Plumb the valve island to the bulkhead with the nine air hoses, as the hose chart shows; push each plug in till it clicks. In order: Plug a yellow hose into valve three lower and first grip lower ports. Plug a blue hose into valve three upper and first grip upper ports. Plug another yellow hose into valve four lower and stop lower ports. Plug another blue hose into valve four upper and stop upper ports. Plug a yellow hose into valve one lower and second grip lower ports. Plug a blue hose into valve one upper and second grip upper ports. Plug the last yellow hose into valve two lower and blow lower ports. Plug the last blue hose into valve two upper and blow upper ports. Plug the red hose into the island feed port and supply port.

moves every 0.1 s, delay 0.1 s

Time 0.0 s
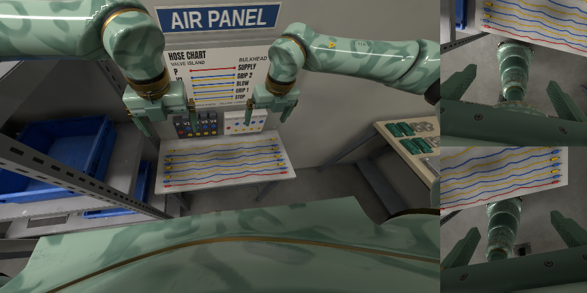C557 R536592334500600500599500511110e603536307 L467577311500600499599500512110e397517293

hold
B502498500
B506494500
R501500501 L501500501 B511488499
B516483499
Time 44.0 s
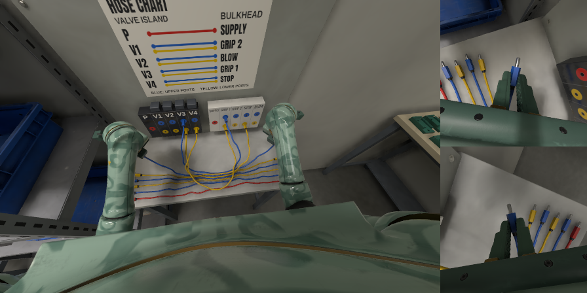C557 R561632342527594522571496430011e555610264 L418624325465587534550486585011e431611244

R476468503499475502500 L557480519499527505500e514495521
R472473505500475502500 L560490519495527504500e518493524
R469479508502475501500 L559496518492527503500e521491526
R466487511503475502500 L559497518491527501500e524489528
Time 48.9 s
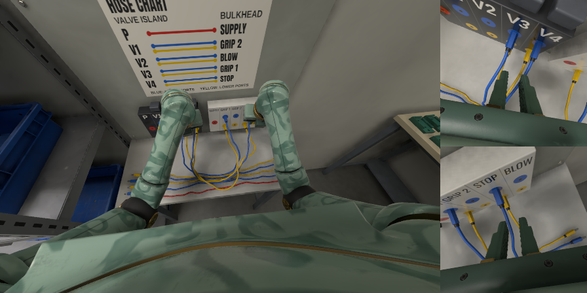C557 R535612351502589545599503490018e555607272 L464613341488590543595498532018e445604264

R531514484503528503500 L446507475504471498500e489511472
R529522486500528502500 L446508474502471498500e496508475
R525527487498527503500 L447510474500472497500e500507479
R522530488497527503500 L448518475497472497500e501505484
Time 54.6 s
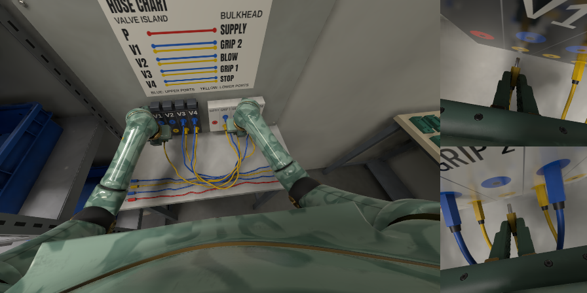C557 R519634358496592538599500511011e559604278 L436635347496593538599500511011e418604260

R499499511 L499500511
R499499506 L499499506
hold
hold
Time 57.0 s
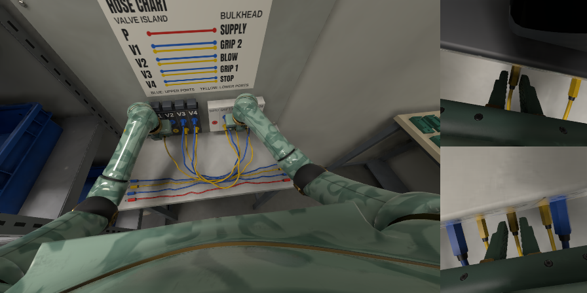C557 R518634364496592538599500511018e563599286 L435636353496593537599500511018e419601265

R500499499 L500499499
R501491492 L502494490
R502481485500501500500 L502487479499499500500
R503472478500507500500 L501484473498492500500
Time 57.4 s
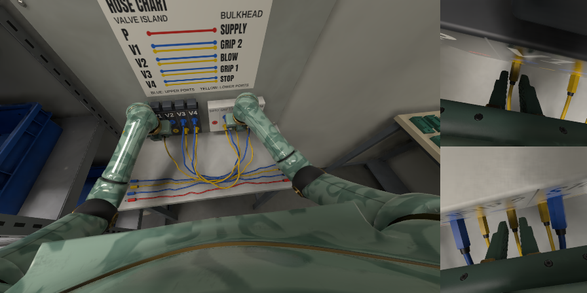C557 R518632361496592538599500511018e562600284 L436634350496593537599500511018e419602263

R503465475500514500500 L499484471497485500500
R505463473499520500500 L492489472497479500500
R509466473499525499500 L486495474497476501500e520508488
R522479475499527499500 L481501475497475501500e518507489
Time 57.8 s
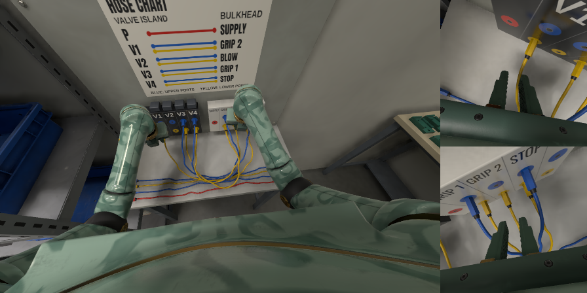C557 R520617350504592538599501488018e553604278 L434628338488594532594500535018e425606257

R536493477499526499500e479506477 L479505476497474501500e518507489
R543503480499526499500e497507481 L480508478498474502500
R545509483500527499500e504507483 L481510479499474503500
R543515485500527499500e507507484 L481512479500474502500
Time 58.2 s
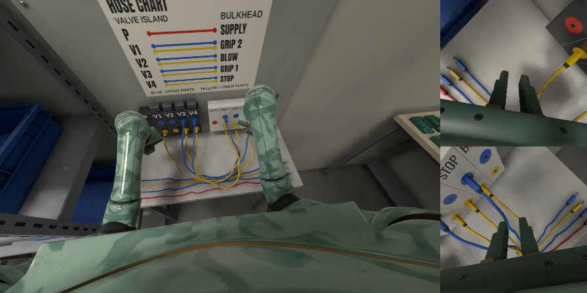C557 R535614341518593533587501450018e543607268 L425631328476595521573503568018e432609252

R540520485499526499500e508506484 L481513479501474502500
R537526486499526499500e508506483 L481514480501475502500
R535531487499526499500 L482515480502475502500
R532533488500525499500 L483516480502475502500
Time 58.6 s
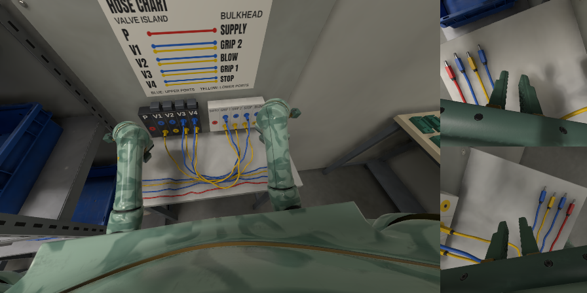C557 R553625335530593522560500420018e547610261 L416637319467594511541504591018e436611246

R529534489500525499500 L483516481503476501500
R527533489500523500500 L484514483503477501500
R524529490500520500500e514502493 L485513484502480501500e502501494
R520524492500514500500 L486512485501486500500e497501493
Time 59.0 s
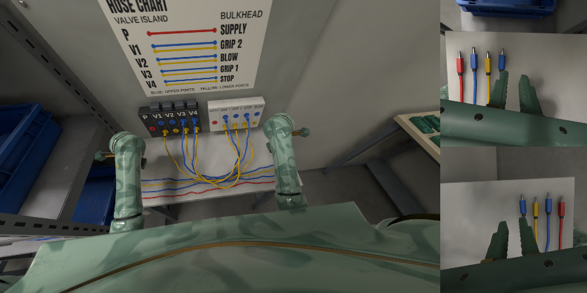C557 R566640330536593510527500404018e552612256 L409644311463593502505500600018e439612241

R516519494500508500500 L488510486500491500500e495501492
R508510496501504500500 L493506491
R502502499 L497502498500499500500
hold
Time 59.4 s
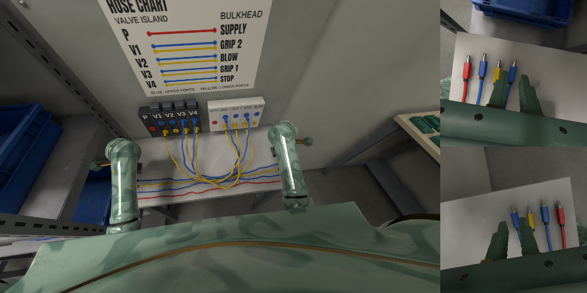C557 R571647328537593506515500401018e557612254 L404648306463593498493500600018e437613238

R500500500
hold
L501499499
R500505500500499500500 L501504499
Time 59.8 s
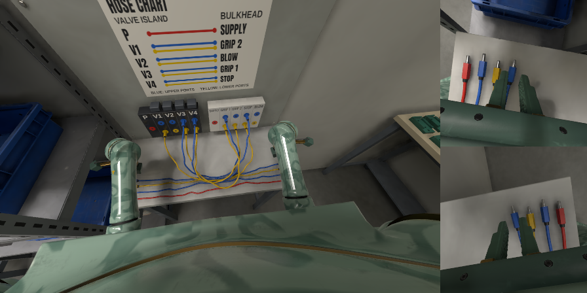C557 R571647328537593506516500401018e557612254 L404648306463593498493500600018e437613238

R499514500500497500500 L501514500500501500500
R500518500500496500500 L500519500
R500518499 L500518500
R500514500 L500514500
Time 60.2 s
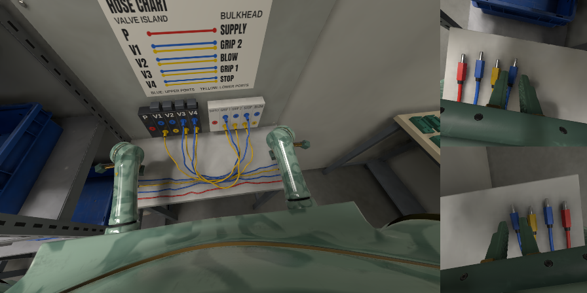C557 R571653328537593507519500402018e561612253 L405654306463593498494500600018e435613237

R499510500 L500510499
R500506500 L501506499
R500502499
hold
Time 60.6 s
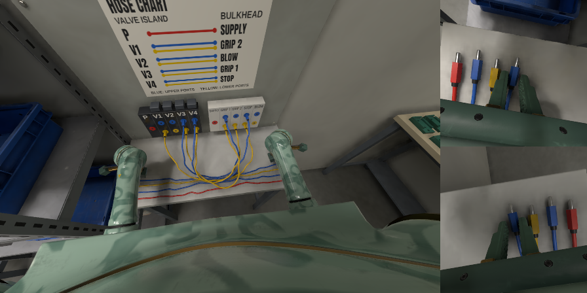C557 R571657328537593507519500402018e563612252 L405658306463593498494500600018e434613236

hold
R500501500499500500482 L500501500500500500482
hold
hold
R500501499500500500500
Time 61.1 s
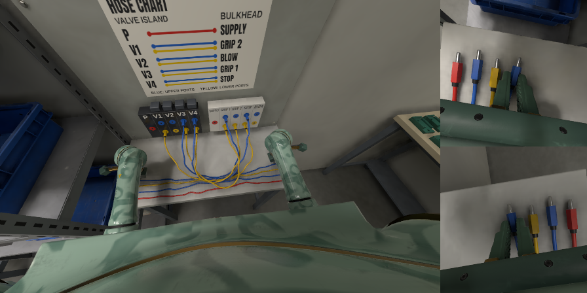C557 R571657328537593507520500402011e563612253 L405658306462593498494500600011e433613236

hold
hold
R499490500 L501491501
R498478501500498500500e493500502 L502479502499502500500e506500505
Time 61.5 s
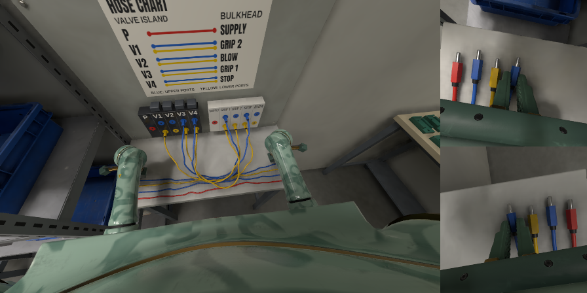C557 R571657328537593508520500402011e563612252 L405658306462593498494500600011e434613236

R494469505500491500500e494500504 L504471505498509500500e504499507
R489464508500484500500e493499507 L507469509497516499500
R485462510500479500500e493499509 L510470513497521499500
R482463512499477500500e493498511 L512471515497524499500
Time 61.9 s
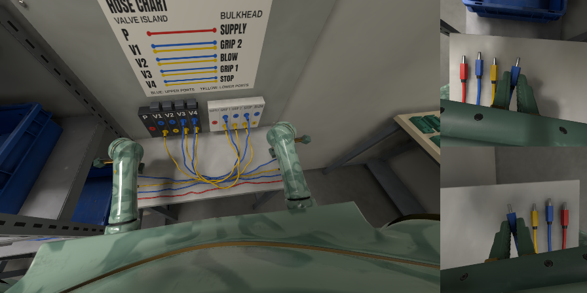C557 R568644330535593513533501406011e560612253 L407646308463593501508502600011e436612239

R479464512499476500500 L514472516497525499500
R477465511500475500500 L516473516498525498500
R475467512500475500500 L517474516499524498500
R473470512500476500500 L518475517500524499500
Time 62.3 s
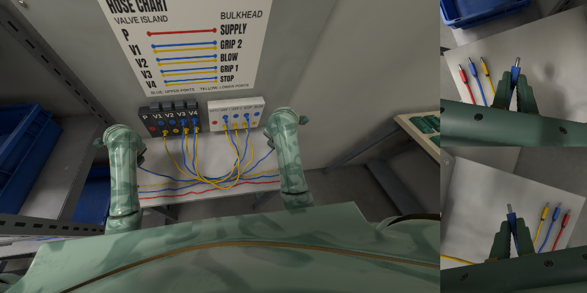C557 R559628335528593524565500424011e556611258 L413634315467594511545505589011e437612244

R469475512500476500500e489495516 L519477518501525499500e498497514
R464479512500475500500 L520479519501525498500e495497514
R462484513500475500500 L521483520502525498500
R460490513500475501500 L522486521502524499500
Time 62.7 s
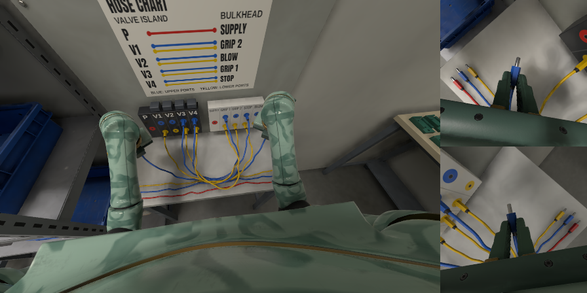C557 R545616340518593533589499454011e550609266 L422623324476594523575504566011e437610250

R459494512500475501500 L524490522503524499500
R460497513501476501500e510493519 L524493524503524499500
R465503516500478501500e520491523 L519497524503523499500
R473510519500480501500e523490524 L514501525502520499500
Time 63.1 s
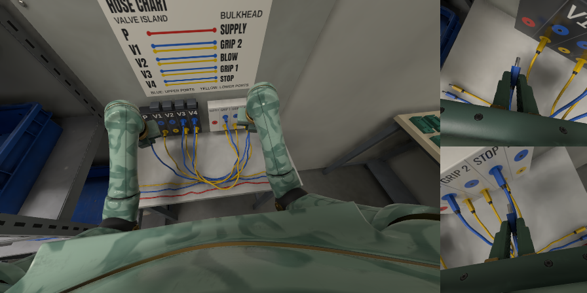C557 R527613346504592538600499491011e550606274 L432619334487593533594501534011e432608256

R484515519500487501500e520491518 L508504524502514500500
R493516517500495501500 L503505521501508500500
R498510510 L500503513
R501503503501500501500
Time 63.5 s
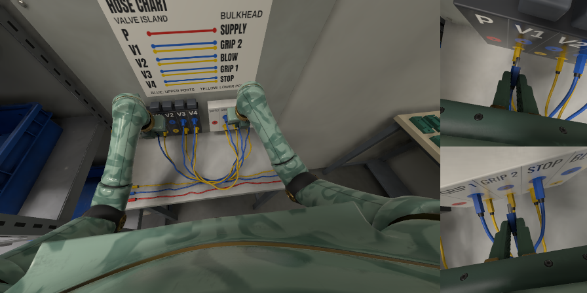C557 R519619354497593537599499511011e558602282 L436620344495593537599501511011e424604262

hold
hold
R500500501 L500500500
R499500507 L500500505
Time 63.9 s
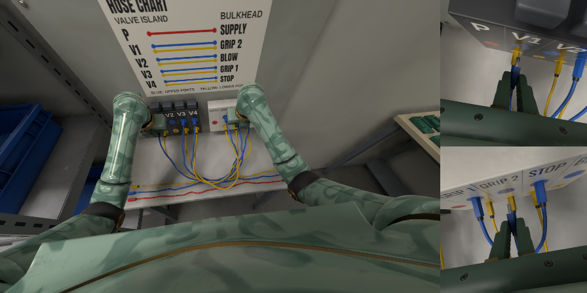C557 R519620355496592538599500511011e559602282 L436620345496593537599500511011e423603263

R499499512 L500500510
R499499513 L499499511
R499499512 L499499510
R499499507 L499499506
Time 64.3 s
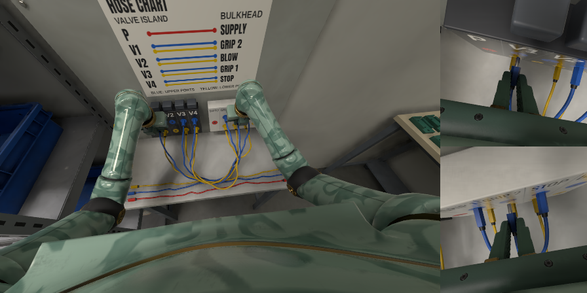C557 R518620360496593537599500511011e558600285 L436621349496593537599500511011e423602266

hold
hold
hold
R500499506 L499499506
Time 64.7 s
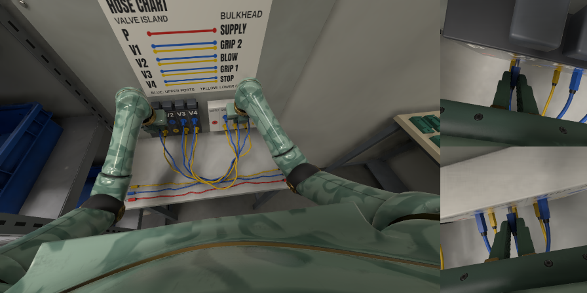C557 R518620361496593537599500511011e558599287 L436621350496593537599500511011e423601267

R499500511 L499499511
R499500513 L499499512
R499500513 L499499513
R499500511
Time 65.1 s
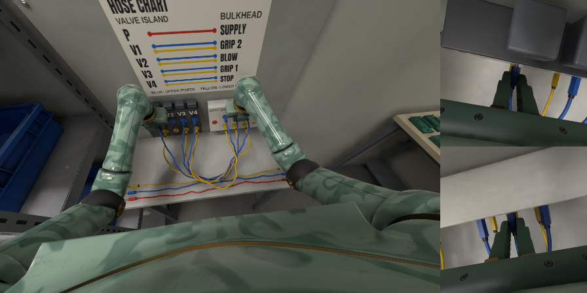C557 R518620365496593537599500511011e557598290 L436621354496593536599500512011e423600271

L499499508
hold
hold
R500500504 L500499503
R500500499 L500499498
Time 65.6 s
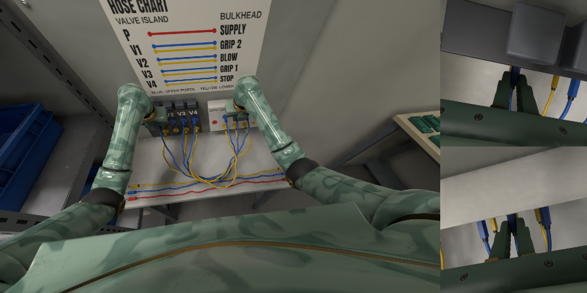C556 R518620365496593536599500511011e557597291 L435621354495593536599500512011e423599272

R500500498 L500499497
R501500498
hold
hold
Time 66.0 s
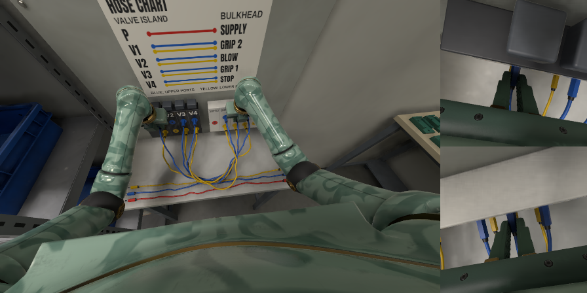C557 R518620363496592538599500511011e558598287 L436621352496593538599500511011e423600268

R500499500499500500514 L500499499500500500514
R500499500499500500507 L500499500500500500507
R500500500500500500500
R500499499 L501499498
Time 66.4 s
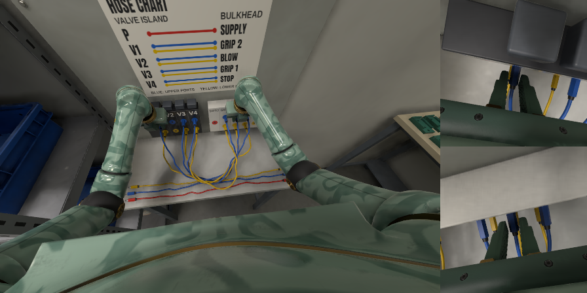C557 R518620364496593537599500511018e558598288 L436620353496593538599500511018e423600269

R501493490501500500500 L502493489
R503486479502502500500 L502487479500499500500
R507483470505508501500 L500484470500492500500
R512484468507515502500e498517471 L497485466500484500500
